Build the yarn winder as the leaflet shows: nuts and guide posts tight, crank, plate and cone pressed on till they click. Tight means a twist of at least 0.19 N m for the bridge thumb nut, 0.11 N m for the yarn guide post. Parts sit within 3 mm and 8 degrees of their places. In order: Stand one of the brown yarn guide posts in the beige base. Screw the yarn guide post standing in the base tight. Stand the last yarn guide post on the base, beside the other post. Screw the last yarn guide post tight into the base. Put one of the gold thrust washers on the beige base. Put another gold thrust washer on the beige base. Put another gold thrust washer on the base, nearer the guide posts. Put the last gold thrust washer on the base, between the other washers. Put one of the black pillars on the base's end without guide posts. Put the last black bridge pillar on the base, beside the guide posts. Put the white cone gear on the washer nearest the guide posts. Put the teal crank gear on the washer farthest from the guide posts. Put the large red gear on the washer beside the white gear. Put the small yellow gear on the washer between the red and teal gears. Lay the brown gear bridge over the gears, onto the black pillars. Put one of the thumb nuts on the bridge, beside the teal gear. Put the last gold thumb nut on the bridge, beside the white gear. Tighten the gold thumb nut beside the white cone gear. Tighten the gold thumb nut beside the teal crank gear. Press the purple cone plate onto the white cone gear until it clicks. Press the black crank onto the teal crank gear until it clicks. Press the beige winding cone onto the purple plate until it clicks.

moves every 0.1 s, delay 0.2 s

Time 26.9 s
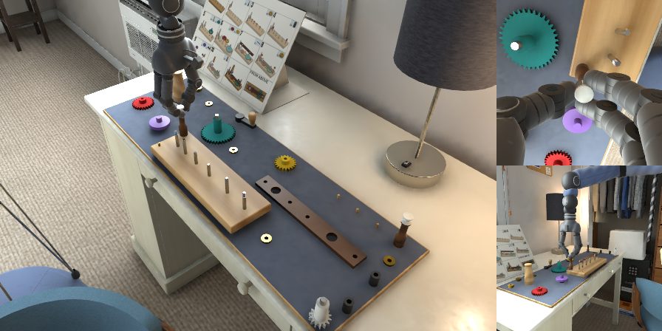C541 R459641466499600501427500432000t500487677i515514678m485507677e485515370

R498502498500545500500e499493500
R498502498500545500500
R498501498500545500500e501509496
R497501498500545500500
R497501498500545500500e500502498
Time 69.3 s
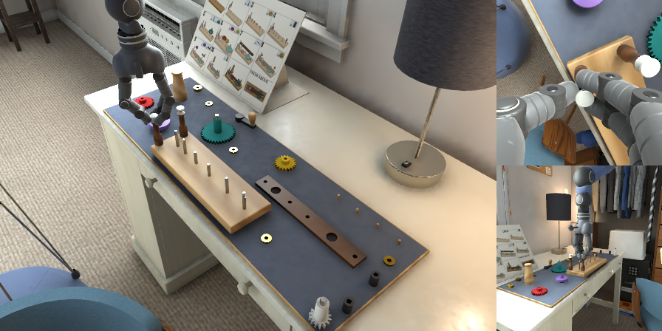C541 R442640454504600496598497519000t500488676i515506677m485516678e481497376

R498501500
Rt500505498i500500501m500493498
Ri500499500
R498500500t500506498
R498494500
R498488500
R499488501i500498499m500491496
hold
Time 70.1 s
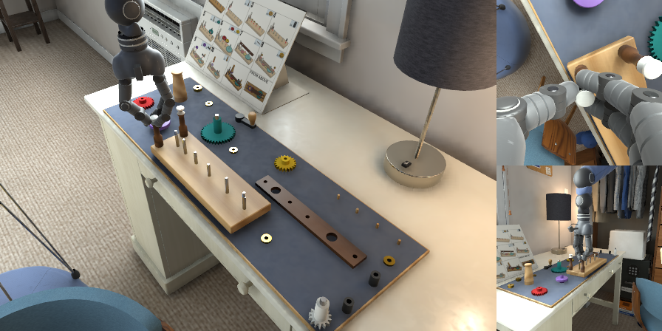C541 R442640454504600496598497519000t500488676i515506677m485516678e481497376

R498494501
Rt500504498i500499500m500495499
hold
hold
hold
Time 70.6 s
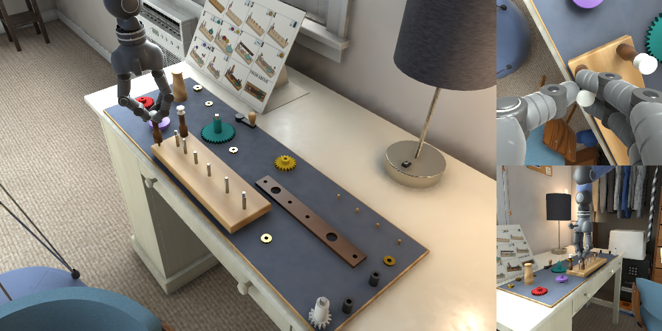C541 R442638455504600496598496519000t500489676i515505677m485516678e481495376

R499501500
R499502500
R499503500
R499503500e500501501
R499505500e500502502
